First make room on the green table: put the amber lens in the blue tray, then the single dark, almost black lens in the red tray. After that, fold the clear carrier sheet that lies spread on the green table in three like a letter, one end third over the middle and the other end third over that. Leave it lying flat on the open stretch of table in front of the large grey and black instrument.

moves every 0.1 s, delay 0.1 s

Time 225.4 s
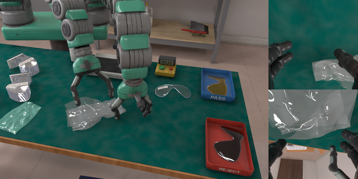C537 R464635412521588457594493532099t500441646i512558647m488558647e410548484 L496640397496599510405500470075t500546645i512455647m488455647e486558451

R498511507
R496512508499501500500 L499500499
R497512507499501500500 L495501498500499500500
R499511506499501500500 L490503496499498500500
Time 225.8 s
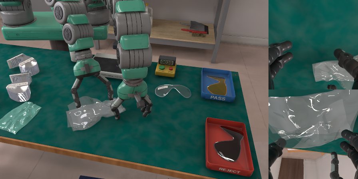C537 R463639414521587455595493531099t500441646i512558647m488558647e411549488 L496640397496599510405500470075t500546645i512455647m488455647e486558451

R499510505499501500500 L485504494499497500500
R498510505499501500500 L483504493499497499500
R498511504499501500500 L481504492499497499500
R499510502499501500500 L481504492499497500500
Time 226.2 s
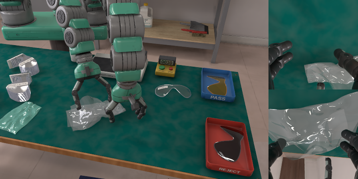C537 R462644417520586453595494530099t500441646i512558647m488558647e413551490 L491641395497600509406500467075t500546645i512455647m488455647e483559450

R500509502 L482504492499497500500
R500509502 L482504492499497499500
R499509502499501499500 L482504492499496499500
R499509501 L482504492499496500500
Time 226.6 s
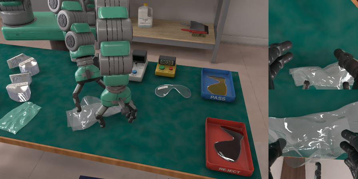C537 R462648417520585452595494529099t500441646i512558647m488558647e414553491 L483643392497600508407500463075t500546645i512455647m488455647e477561447

R500507501 L484504493499497500500
R501505501 L487503495499498500500
hold
L497500499
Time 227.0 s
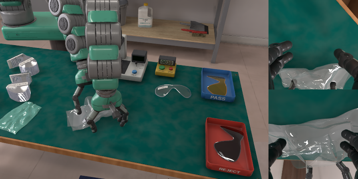C537 R462651418520585451596493528100t500441646i512558647m488558647e414555491 L477645389497600506409500458075t500546645i512455647m488455647e473563446

L500500500
hold
Rt500499500
R500501500t500498500i500501500m500501500
R500503500t500492499i500507500m500507500
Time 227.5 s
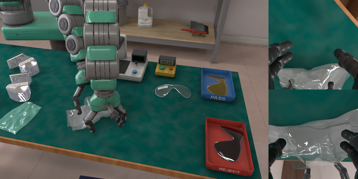C537 R462651418520585451596493529100t500441646i512558647m488558647e414555491 L476645388497600506409500458075t500546645i512455647m488455647e472563446

R500505500t500488499i500513500m500512500
Rt500483498i500518499m500515500
Rt500488499i500515498m500511499
R500501500500500500500t500495500i500510497
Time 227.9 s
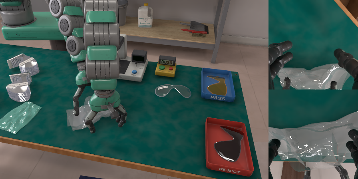C537 R462652418520585451596494529126t500427645i512574646m488572647e415556491 L476645388497600506409500458075t500546645i512455647m488455647e472563446

Rt500499500i500505498
R501501500t500501501i500499501
Rt500502501i500496501
R501501501t500503502i500495502
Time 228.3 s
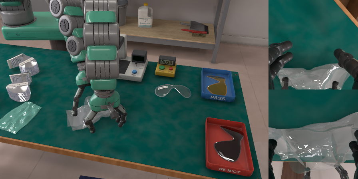C537 R462652418520585451596494529126t500424644i512579645m488575646e415556491 L476645388497600506409500458075t500546645i512455647m488455647e472563446

Rt500504502i500497501
Rt500505502
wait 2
L498502503500500499500
L496504507499501499500
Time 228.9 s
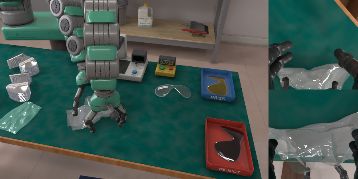C537 R462652418520585451596494529126t500425645i512576646m488575646e415556491 L476645388497600506409500458075t500546645i512455647m488455647e472563446

L494505510499502498500
L494507511499502498500
Rt500505502 L494504511499502499500
L496503510499503499500
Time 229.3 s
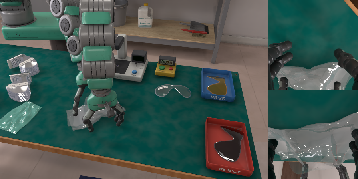C537 R462652418520585451596495529126t500425645i512576646m488575646e415556491 L474647392499600505408501460075t500547645i512455647m488455647e469557448

L496503509500504500500
L496501507500504500500
Rt500505502 L497500507500504500500
L497501508500504500500
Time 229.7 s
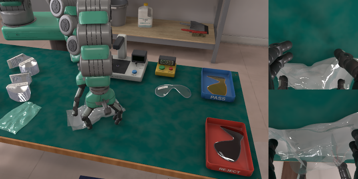C537 R462652418520585451596495529126t500425645i512576646m488575646e415556492 L472648396500600504406501465075t500547645i512455647m488455647e467553451

L497503507500504500500
L497503505500503500500
L498502504500502500500
Rt500505502 L498502504
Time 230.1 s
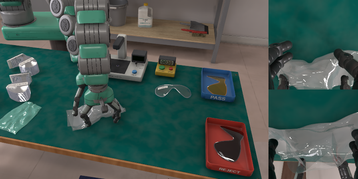C537 R462652418519585451596495529126t500425646i512576646m488575646e415556492 L471649398500600503405501470075t500546645i512455647m488454647e465550452

L499502503501501500500
R501501500500500499500
hold
hold
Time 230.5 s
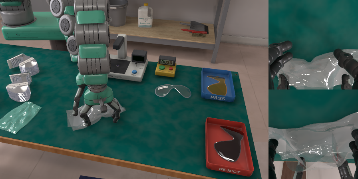C537 R462652418519585451596495529126t500426646i512576646m488575646e415556492 L470649399500600504404501471075t500546645i512455647m488454647e465550452

R500497501t500505502i500496501m500499501 L500496501501501500500t500497500i500503500m500503500
R499493503t500508500i500490501m500493501 L500490500502501501500t500491500i500508500m500508500
R497489505t500510499i500487501m500489501 L500486498503501502500t500488500i500512500m500512500e508502499
R495488507500500499500i500489499m500488500 L500484497504501502500t500488500i500512500m500512500
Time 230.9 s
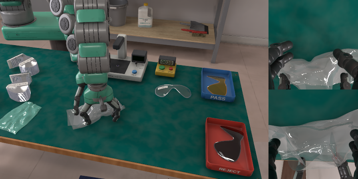C537 R462651419520585451596494529124t500431647i512571647m488573646e415555493 L470648400500600505404501472069t500543645i512457647m488457647e465550452

R491490507499499499500t500507499i500490500m500489500e504485515 L500483499504502502500t500488500i500512500m500512500
R486494508498499498500t500506499i500490499m500489499e507482514 L498483500504503503500t500488500i500512500m500512500
R485496511498499498500t500505500i500488500m500489500 L498483501504503503500t500488500i500512500m500512500
R485497511498500498500t500505500i500489500m500489500 L497486505504503502500t500495499i500505499m500505499
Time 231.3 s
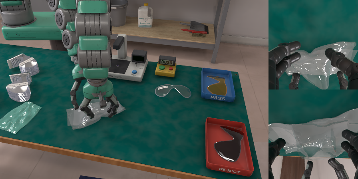C537 R458647421523583450595492530100t500441646i512557647m488558647e416548498 L470640399497599510403500475040t500528645i512472647m488471647e468550451

R487496509497500498500t500506500i500488500m500488500 L496486506503504502500t500483494i500514496m500514496
R489497508t500508500i500489500m500488500 L494488509503504502500t500498500i500503500m500504500
R493499506t500508500i500495500m500495500 L494490510503505502500t500493499i500506499m500505499
Rt500509500i500496500m500495500 L494491510503505502500t500506503i500497502m500497502
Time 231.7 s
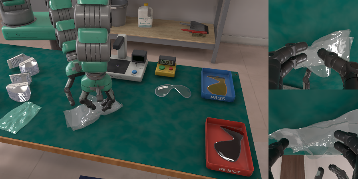C537 R453646425526581448594489531079t500448646i512543647m488544647e416541499 L468635402494599515402498480014t500515642i512483645m488483645e468548451

Rt500509500 L495492508503504501500t500504502i500498501m500498501
Rt500502500i500496500m500496500 L495494507502503501500
Rt500514498i500485498m500485498 L497497504501502501500
Rt500503500i500499500m500499500
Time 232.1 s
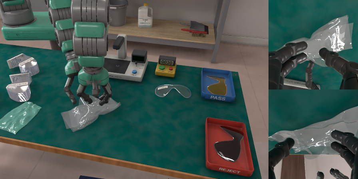C537 R452645426526581447595490531066t500457646i512539647m488540647e416541500 L466631406494598519401496486022t500520645i512481646m488481646e467545453

Rt500510499i500494499m500493499
Rt500497501i500507501m500506501
Rt500497500
hold
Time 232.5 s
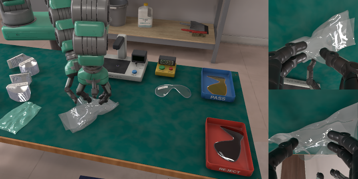C537 R452645426526581447595490531052t500465645i512533646m488534646e416541500 L465631406493598519401496486022t500520646i512481646m488481646e467545453

hold
hold
Rm500501500 Lt500501500i500499500
Lt500515503i500485503m500485503
Lt500545501i500458502m500458502
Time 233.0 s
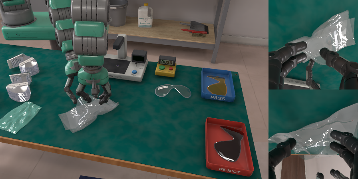C537 R452645426526581447595490531061t500460645i512538647m488538647e416541500 L465631406493598519401496486023t500521646i512480647m488480646e467545453

Lt500563492i500431490m500431490
Lt500562481i500438484m500438484
Lt500543478i500456480m500456480
Lt500523484i500477485m500477485
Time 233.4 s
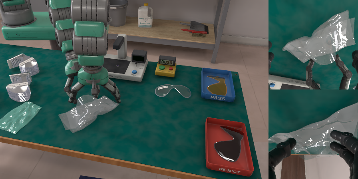C537 R452645426526581447595490531062t500460645i512538647m488539647e416541500 L465631406493598519401496486126t500587638i512414640m488414640e467545453

hold
Lt500506494
hold
R499500501t500497500i500504500m500503500 L501500501
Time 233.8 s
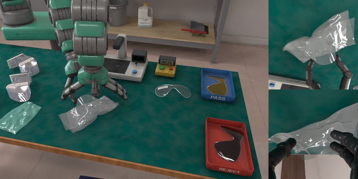C537 R452645426526581447595490531062t500460645i512538647m488539647e416541500 L465631406493598519401496486126t500602626i512398629m488398629e467545453

R496498504t500491500i500509500m500509500 L505501504500501499500
R494496508t500486500i500514500m500514500 L511501507499501498500
R491495511t500483500i500517500m500517500 L518502510498501498500
R490495513500498500500t500482500i500518500m500518500 L523502513497501497500
